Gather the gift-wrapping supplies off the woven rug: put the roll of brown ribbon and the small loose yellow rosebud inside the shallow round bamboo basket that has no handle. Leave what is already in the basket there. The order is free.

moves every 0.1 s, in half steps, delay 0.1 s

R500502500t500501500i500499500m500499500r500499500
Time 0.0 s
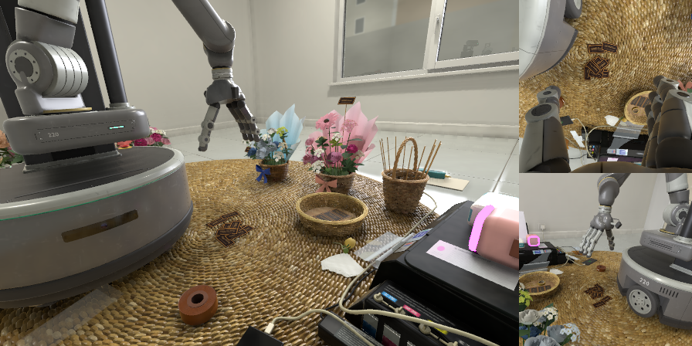C518 R475528437504600499573498568152t500408676i530590678m500590678r470590678e415388408

R511524495500502500500t500509500i500491500m500491500r500491500
R530530485500508500500t500512500i500488500m500488500r500488500
R551538473501514501500t500511499i500489499m500489499r500489499
R570544463501520501500t500508499i500490499m500490499r500490499
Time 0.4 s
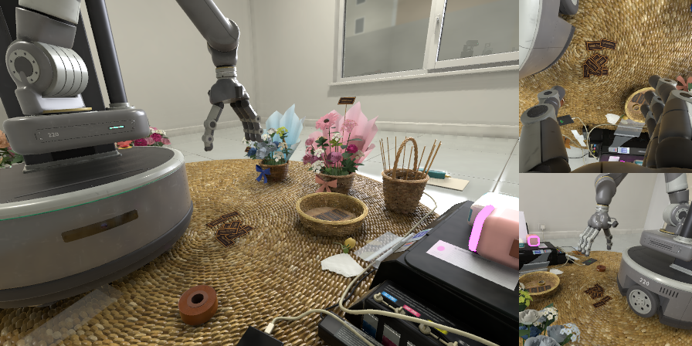C518 R480529435504600498576498565139t500417677i530580679m500580679r470580679e416388408

R581548458500526500500t500507500i500489500m500489500r500489500
R584548452500532500500t500507500i500488500m500488500r500488500
R584550452501536499500t500507500i500488500m500488500r500488500
R583552453501538499500t500507500i500488500m500488500r500488500
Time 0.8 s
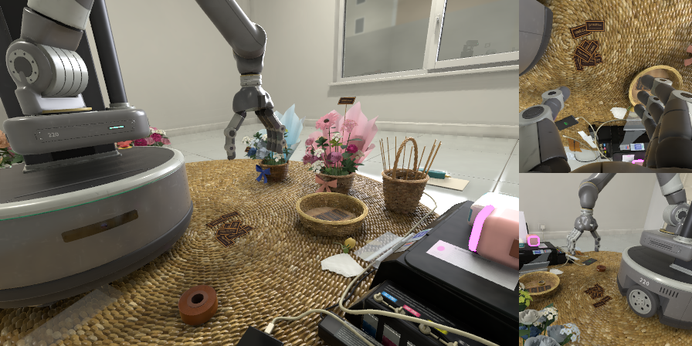C518 R498536425502600498588499547118t500426676i530567678m500567678r470567678e430396405

R583552453501538499500t500508499i500488500m500488500r500488500
R586550453501540499500t500508499i500488500m500488500r500488500
R587548455501540499500t500509499i500488500m500488500r500488500
R586548453500540497500t500510500i500488500m500488500r500488500
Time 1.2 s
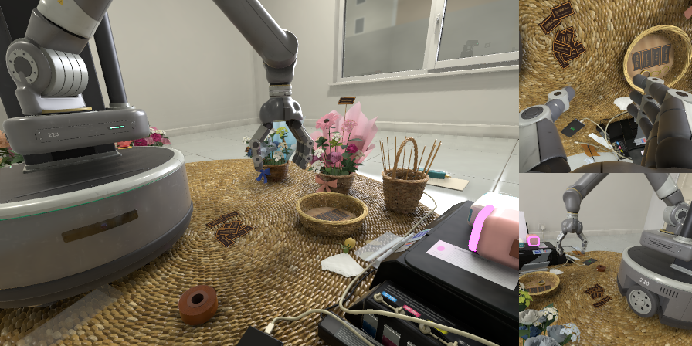C518 R517544414501600499598499518095t500434676i530552678m500552678r470552678e444408402

R584550452500542497500t500511500i500488500m500488500r500488500
R584552458501540496500t500512500i500488500m500488500r500488500
R583556459501538496500t500511500i500490500m500490500r500490500
R581560458501538499500t500512500i500495500m500495500r500495500
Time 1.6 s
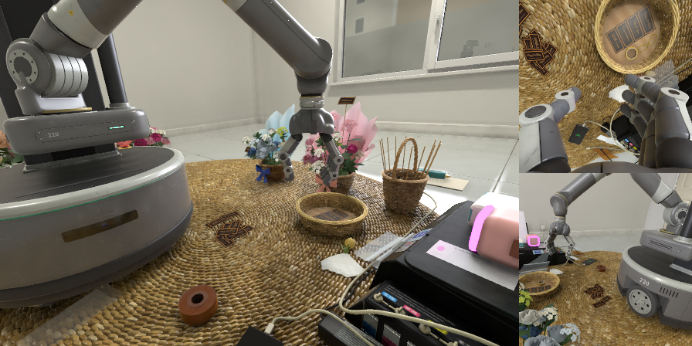C518 R536552404501600499599499487069t500446676i530538678m500538678r470538678e455422400

R577566459501534499500t500512500i500497500m500497500r500497500
R571572462500532497500t500512500i500498500m500498500r500498500
R561580469501528496500t500501500i500499500m500499500r500499500
R549588475501522496500t500505499i500495499m500495499r500495499
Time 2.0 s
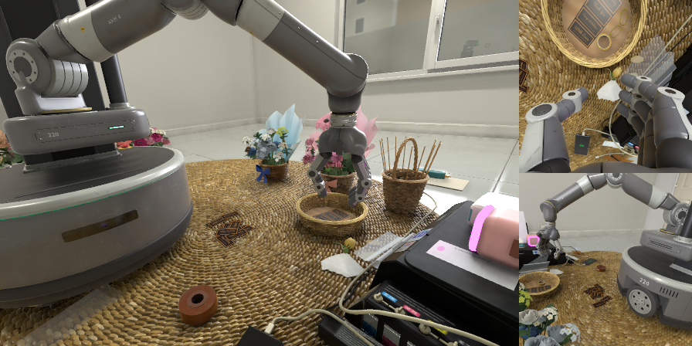C518 R553564395500600500592499462052t500459676i530534678m500534678r470534678e465443398

R531586484499514496500t500504500i500499500m500499500r500499500
R516574493
R507550499500502497500t500504500
R501530501t500506499i500498500m500498500r500498500
